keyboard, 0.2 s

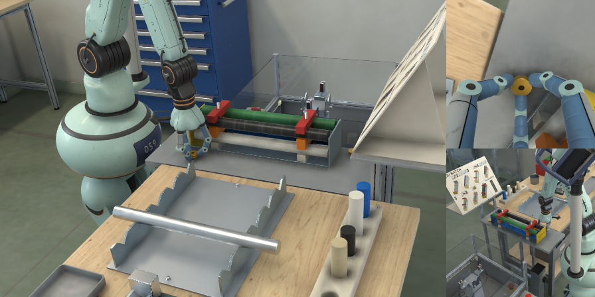R -171 770 1319, 0 100 0, 52 0 86, 24, tips 0 -19 146, 18 11 146, -17 11 146. Base. Camera 1687, -5 50 86, 99 11 0

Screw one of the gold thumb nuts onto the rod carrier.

> r5 x15
